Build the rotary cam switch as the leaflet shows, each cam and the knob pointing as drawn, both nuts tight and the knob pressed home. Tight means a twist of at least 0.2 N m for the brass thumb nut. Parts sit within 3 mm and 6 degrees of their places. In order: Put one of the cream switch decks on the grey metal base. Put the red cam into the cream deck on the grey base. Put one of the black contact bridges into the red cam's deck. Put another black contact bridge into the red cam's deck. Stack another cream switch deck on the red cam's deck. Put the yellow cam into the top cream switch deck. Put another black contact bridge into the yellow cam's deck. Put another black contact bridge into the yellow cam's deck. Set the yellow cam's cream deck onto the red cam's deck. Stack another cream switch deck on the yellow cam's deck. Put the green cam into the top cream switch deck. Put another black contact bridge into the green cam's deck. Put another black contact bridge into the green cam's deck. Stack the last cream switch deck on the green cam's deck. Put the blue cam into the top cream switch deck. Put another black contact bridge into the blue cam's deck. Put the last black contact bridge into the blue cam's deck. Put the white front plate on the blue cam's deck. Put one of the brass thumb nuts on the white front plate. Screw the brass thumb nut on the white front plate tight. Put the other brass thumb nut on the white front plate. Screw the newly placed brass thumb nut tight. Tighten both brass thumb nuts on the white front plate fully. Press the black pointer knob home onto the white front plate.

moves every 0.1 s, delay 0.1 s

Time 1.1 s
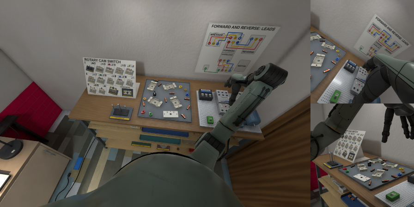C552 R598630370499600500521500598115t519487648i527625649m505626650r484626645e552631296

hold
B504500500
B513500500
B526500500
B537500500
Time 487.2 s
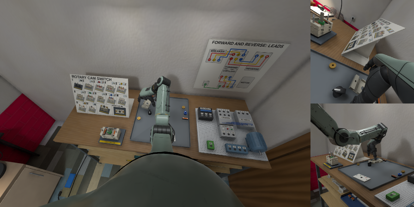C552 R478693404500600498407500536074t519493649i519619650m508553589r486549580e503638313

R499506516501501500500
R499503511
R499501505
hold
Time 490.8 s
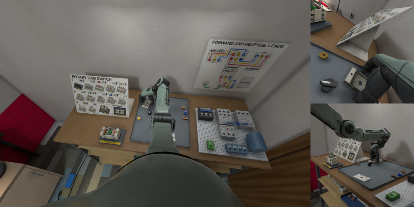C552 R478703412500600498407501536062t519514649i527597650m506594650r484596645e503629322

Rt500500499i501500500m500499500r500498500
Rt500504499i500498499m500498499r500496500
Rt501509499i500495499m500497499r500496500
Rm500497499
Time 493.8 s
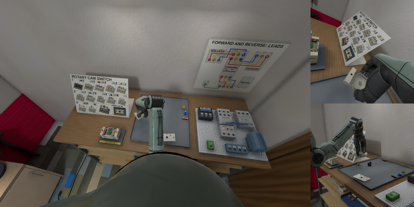C552 R472679371499600499445500583051t519521648i527591650m505591650r484585645e497660273

R471490474499517500500
R470490475500517499500
R471490475500517499500
R471490475499517500500
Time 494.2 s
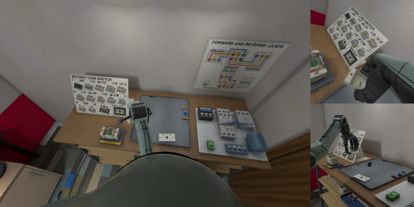C552 R458674357499600500472500596051t519521648i527591650m505591650r484585645e493663260

R471491477499516501500
R472492480500515501500
R474495484500512500500
R476497488499509500500
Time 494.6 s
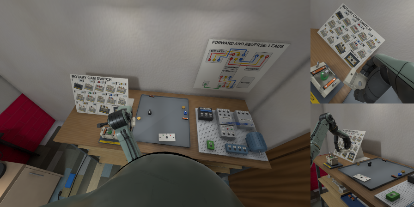C552 R448671349498600500493499600051t519521648i527591650m505591650r484585645e490663258

R475499491499506500500
R474500494499505500500
R473501495499504500500
R473501495499504500500
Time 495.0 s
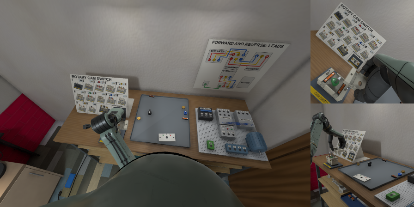C552 R436670345499600500503500600051t519521648i527591650m505591650r484585645e485662260

R474501495500504500500
R476502495500504501500
R481502496500504501500
R486502497
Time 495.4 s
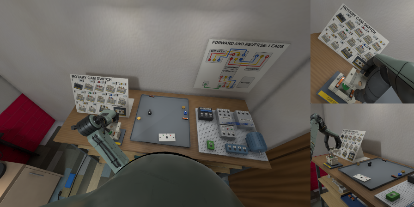C552 R425671343499600500510501600051t519521648i527591650m505591650r484585645e479661262

R491503498
R493505499
R495505499
R495504499
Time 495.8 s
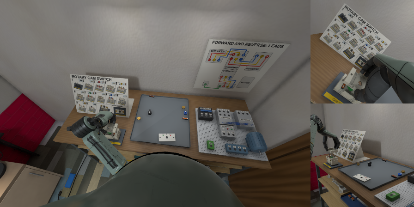C552 R421673342499600500511501599051t519521648i527591650m505591650r484585645e477660263

R497503500500501500500
R499501500
hold
hold
R500501500
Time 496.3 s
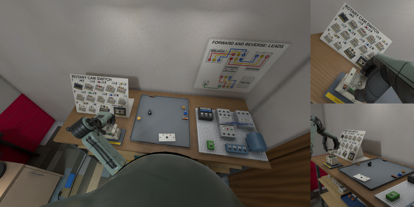C552 R420674342499600500512501599051t519521648i527591650m505591650r484585645e476660263

R499502501
R499503501
R500503500
hold
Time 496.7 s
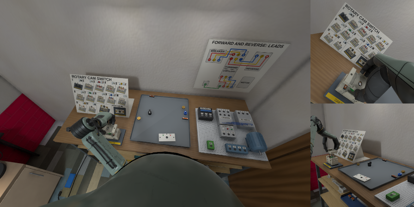C552 R420675343499600500512501599051t519521648i527591650m505591650r484585645e476660263

R500501500
R500501500
hold
hold
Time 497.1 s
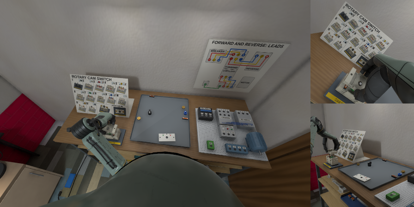C552 R420676343499600499512501599051t519521648i527591650m505591650r484585645e477661262

hold
R500500500
R500501500
R500502500
R500502500
R500503500
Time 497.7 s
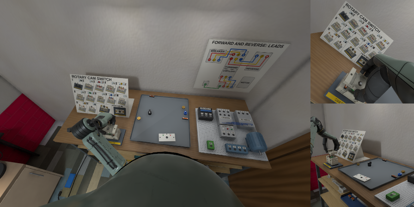C552 R420677343499600499512501599051t519521648i527591650m505591650r484585645e477661262

R500503499
R500502499
R500502500
hold
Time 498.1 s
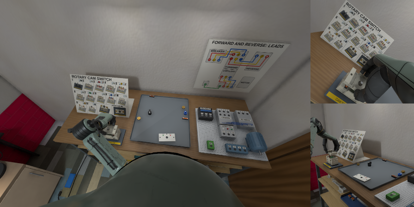C552 R420678342499600500512501599051t519521648i527591650m505591650r484585645e477661262

hold
hold
R500504500
R500508500
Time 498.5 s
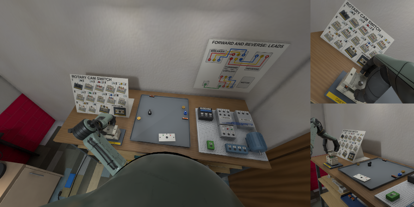C552 R420678342498600500512501599051t519521648i527591650m505591650r484585645e478661261

R501510500
R501511500
R500509500
R500505500
